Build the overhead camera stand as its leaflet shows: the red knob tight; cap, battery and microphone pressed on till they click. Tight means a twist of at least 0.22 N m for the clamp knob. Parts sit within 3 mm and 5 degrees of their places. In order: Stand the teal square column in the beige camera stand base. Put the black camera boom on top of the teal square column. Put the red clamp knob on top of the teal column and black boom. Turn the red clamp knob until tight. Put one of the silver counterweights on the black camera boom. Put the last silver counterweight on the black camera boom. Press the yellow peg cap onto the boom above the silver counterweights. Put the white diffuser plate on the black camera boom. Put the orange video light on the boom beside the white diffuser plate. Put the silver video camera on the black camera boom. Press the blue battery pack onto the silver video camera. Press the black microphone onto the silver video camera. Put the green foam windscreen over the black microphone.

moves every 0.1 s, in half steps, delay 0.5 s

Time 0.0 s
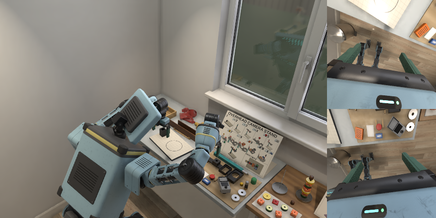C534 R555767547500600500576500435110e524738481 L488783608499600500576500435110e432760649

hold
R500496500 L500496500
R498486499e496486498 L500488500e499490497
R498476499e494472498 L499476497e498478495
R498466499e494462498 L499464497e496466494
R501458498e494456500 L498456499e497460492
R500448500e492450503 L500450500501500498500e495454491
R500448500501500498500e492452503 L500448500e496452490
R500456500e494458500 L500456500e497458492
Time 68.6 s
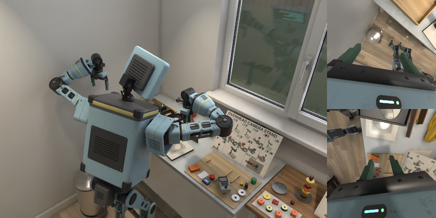C534 R535774614500600498552501585045e576733551 L379745692499600500588501452110e318724662

R554558428500482500500
R551556426500482500500
R549558425500482500500e459496414
R548560426500484500500e457500425
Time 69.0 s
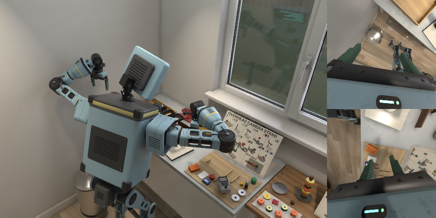C534 R548787598500600499539501592045e574737527 L379745692499600500588501452110e318724662

R544560428500484500500e458496437
R539562429500484500500e461486444
R533564431500486500500
R527558446501490498500
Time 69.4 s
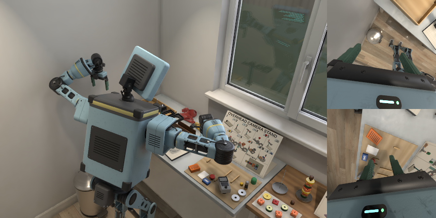C534 R559800582500600499525501597045e565737507 L379745692499600500588501452110e318724662

R520552463501492498500
R512542482
R505530493
R501514498
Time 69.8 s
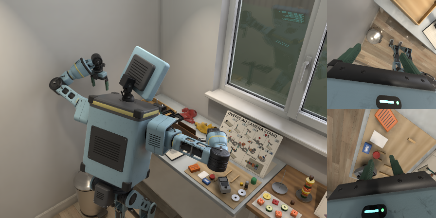C534 R568814566500600499514501599045e556735495 L379745692499600500588501452110e318725662

R500504500
hold
hold
R500510500
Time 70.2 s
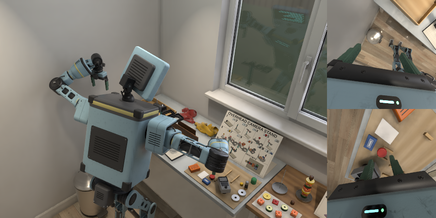C534 R571823561501600499510500599045e556734494 L379745692499600500588501452110e318725662

R499522502499502502500
R499536502
R499544502502502501500
R497540501
R499532502
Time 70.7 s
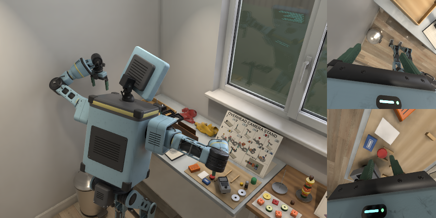C534 R571824561501600500511500599045e556734495 L379745692499600500588501452110e318725662

R497524501
R500516500
hold
hold
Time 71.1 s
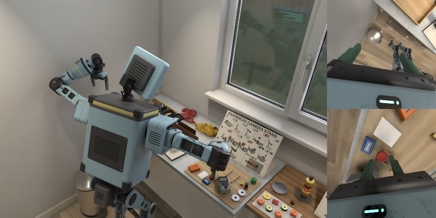C534 R571832561500600500512500599045e560736499 L379745692499600500588501452110e318725662

R500500500500500500460
R499500502500500500460
R499500502500500500460
hold
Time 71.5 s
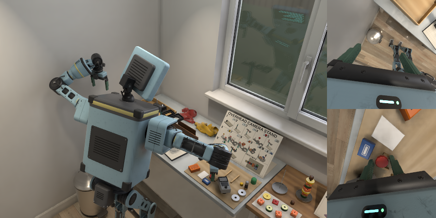C534 R571837562500600500512500599045e561736501 L379745692499600500588501452110e318725662

hold
hold
R500484500e492504490
R499464502
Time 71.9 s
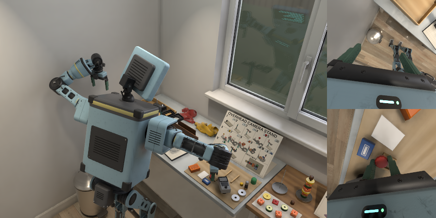C534 R570837562500600500512500599033e561736501 L379745692499600500588501452110e318725662

R493442514500498500500
R485428529498496499500
R477422545500492500500
R470424557500490500500
R466428564500490500500
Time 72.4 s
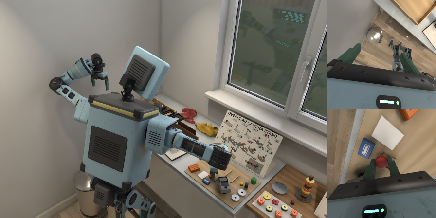C534 R570833562500600500512500599033e559736499 L379745692499600500588501452110e318724662

R463432564500490500500
R461436568499488502500
R460436569499486502500
R458438568500486500500
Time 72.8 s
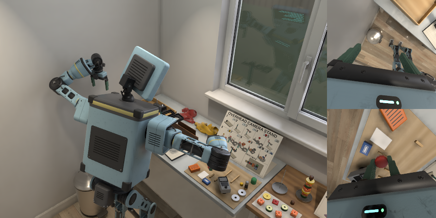C534 R565816571500600500507500600033e560736499 L379745692499600500588501452110e318724662

R455438566500486500500
R453438565500486500500
R450438565500486500500e529490588
R450438563500486500500e523480591
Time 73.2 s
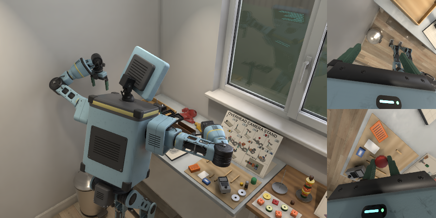C534 R557802586500600499497501600033e567738511 L379745692499600500588501452110e318724662

R451438561500484500500
R447438560502484501500
R447438560502484501500
R445440562500484500500
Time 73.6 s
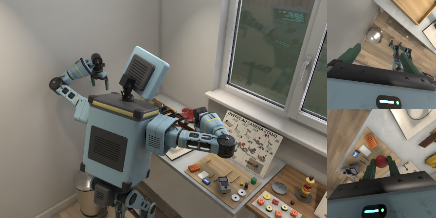C534 R546788600500600499486501599033e574737529 L379745692499600500588501452110e318724662

R446446565500484500500
R445450569500486500500e480466600
R444456571500486500500e472464597
R442464574500484500500e467472594
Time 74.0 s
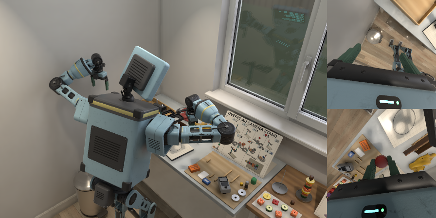C534 R535774614500600500474500597033e576732551 L379745692499600500588501452110e318724662

R441470576502486501500e460476591
R441478579502486501500e453482589
R440486580500486500500e450484584
R439494582500488500500e445490581
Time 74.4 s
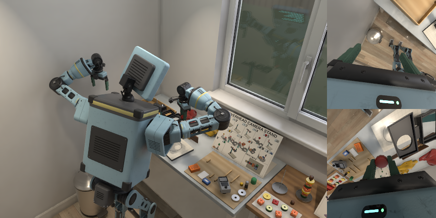C534 R523762629501600499463501593033e572725573 L379745692499600500588501452110e318725662

R441500583503488499500e441494576
R443504580503490499500e439494567
R446506575502492501500
R454508563502492501500
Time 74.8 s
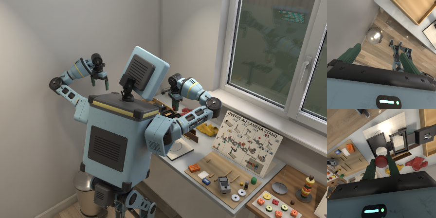C534 R509757646500600499453501588033e562720594 L379745692499600500588501452110e318725662

R466512550
R480514532501498498500
R490516515
R497510505
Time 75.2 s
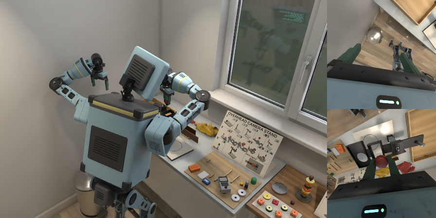C534 R497757664500600499446501584033e548719610 L379745692499600500588501452110e318724662

R499504502502500501500
hold
hold
hold
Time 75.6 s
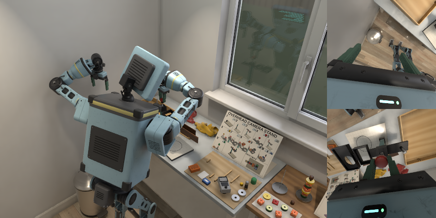C534 R491760671501600499444501583033e541721616 L379745692499600500588501452110e318724662

R503500499
R504502498499500502500
R502506497
R501510498
R500510500
R500510500
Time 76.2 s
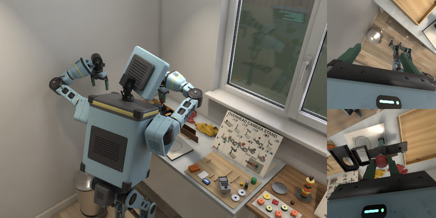C534 R491761672500600500444500583033e541721615 L379745692499600500588501452110e318724662

R500508500
R500506500
R500506500
R500506500
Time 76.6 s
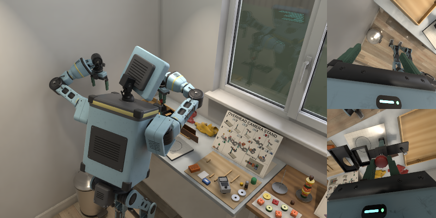C534 R492762671499600499444500583033e542722615 L379745692499600500588501452110e318724662

R500506500
R500506500
R500506500
R500504500
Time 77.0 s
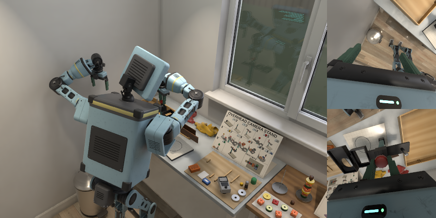C534 R491764671499600500444500583033e542723615 L379745692499600500588501452110e318724662

R500506500
R500508500
R500500500
hold
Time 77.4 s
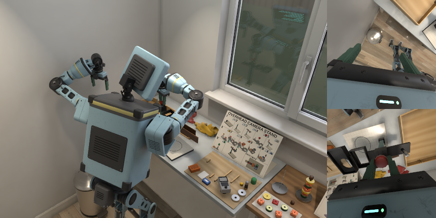C534 R492765671499600499444500583033e542724615 L379745692499600500588501452110e318724662

hold
hold
hold
hold
R500500500500514500500
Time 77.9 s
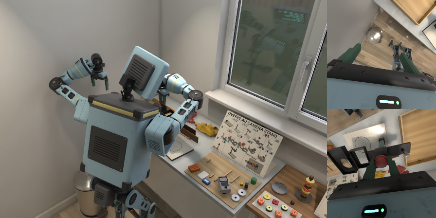C534 R491765671500600499444500583033e542724615 L379745692499600500588501452110e318724662

R500502500502546501500
R500502500502570501500
R500504500502576501500
R500504500501576498500
R502504501501576498500
R502504501503578499500
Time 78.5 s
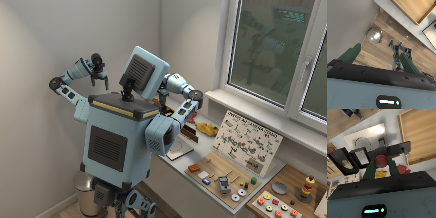C534 R491765671500600499452501588033e542724615 L379745692499600500588501452110e318724662

R502504501503578499500
R502504501501578498500
R502504501501578498500
R502504501502576497500
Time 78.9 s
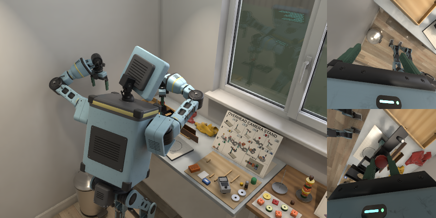C534 R491765671499600499515501599033e542724615 L379745692499600500588501452110e318724662

R502502501502576497500
R502502501502578497500
R503504502502578497500
R503504502502578497500
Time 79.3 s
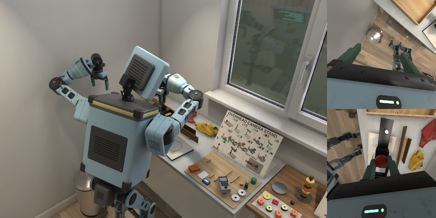C534 R491765671498600499568502573033e542724615 L379745692499600500588501452110e318724662

R504502501501578496500
R503502499501576496500
R503504499501576496500
R503504499501578496500
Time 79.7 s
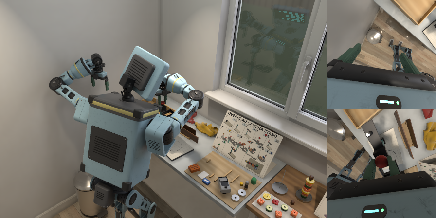C534 R491765671498600499597502524033e542723615 L379745692499600500588501452110e318724662

R504504501498578496500
R504504501498576496500
R503504499498576496500
R502504497498576496500
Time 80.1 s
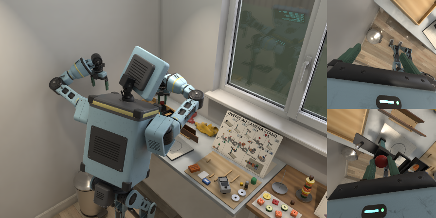C534 R491765671498600500594502466033e543723615 L379745692499600500588501452110e318724662

R502504497497578498500
R503506499497578498500
R503506499497576498500
R501504498497576498500
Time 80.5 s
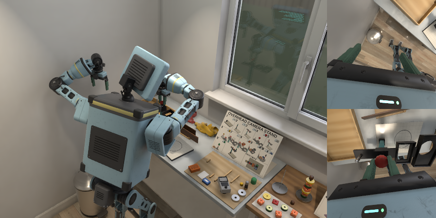C534 R491766672498600501559502419033e543722615 L379745692499600500588501452110e318724662

R501504498498576499500
R501504498497562501500
R501504498497532501500
hold
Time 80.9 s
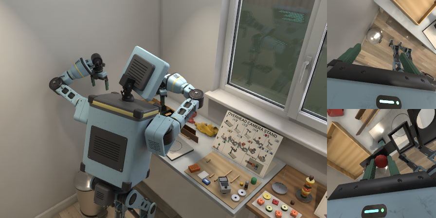C534 R491766672499600501504501400033e543722614 L379745692499600500588501452110e318724662

hold
R500500500500500500500
hold
hold
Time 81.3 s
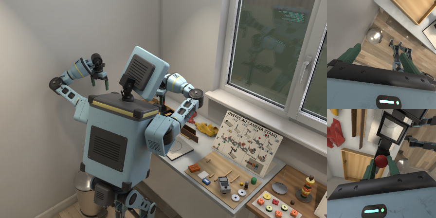C534 R491766671499600501462500408033e542721614 L379745692499600500588501452110e318724662

hold
R500500500500500500514
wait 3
R500500500500498500500
R500502500497468501500
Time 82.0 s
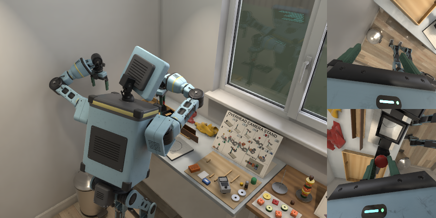C534 R491766671499600501461500408033e543721614 L379745692499600500588501452110e318724662

R501504498496426499500
R501504498498402499500
R500502500500396500500
R498500499500396500500e499504502
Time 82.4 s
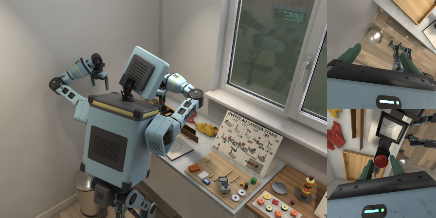C534 R491766671499600501461501408047e543721614 L379745692499600500588501452110e318724662

R498500499500396500500
R500500500500396500500
R500502500498394499500
R499500502498394499500e499506502
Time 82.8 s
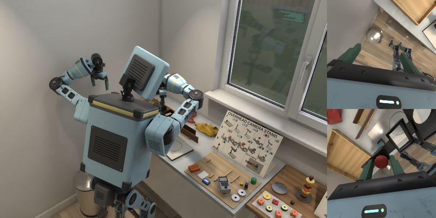C534 R492766671499600500527500404047e542724615 L379745692499600500588501452110e318724662

R500500500500396500500
R500500500500396500500
R500500500498396499500e500504500
R500500500497396501500
